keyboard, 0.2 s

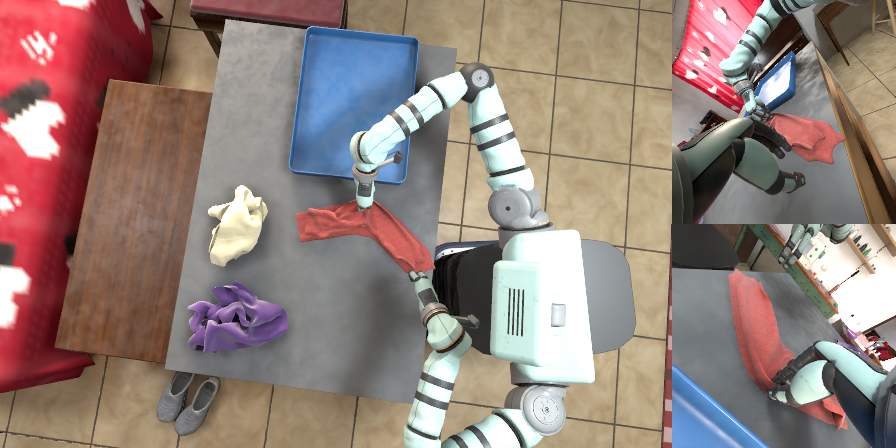R 75 1210 207, 0 100 0, -13 0 -99, 0, tips 13 30 105, 18 42 105, 4 42 106. L 208 1151 -21, -3 100 9, 38 9 -92, 31, tips 13 -18 105, 18 -61 105, 3 -61 105. Base. Camera 2034, 0 99 12, 100 0 0

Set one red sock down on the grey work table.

R> z8 thumb -1 -21 4 index 2 22 4 middle -1 21 3 L> z2
